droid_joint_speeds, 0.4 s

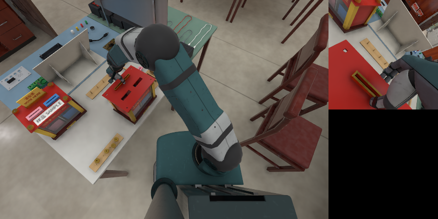R joints -44 45 91 17 -15, 494 433 1028, -1 -22 -98, 55 82 -19, 47, tips 14 16 124, 21 78 125, 4 78 125. Torso joints 788. Base. Head 0 66. Camera 0 173 1717, 41 0 -91, 0 -100 0

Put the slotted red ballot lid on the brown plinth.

[0.00, 0.01, 0.02, -0.05, 0.00, 0.67, 0.000, 0.000, 0.000, 0.000, 0.000, 0.000, 0.000, 0.000, 0.000, 0.000, 0.000, 0.000, 0.000, 0.00, 0.00]
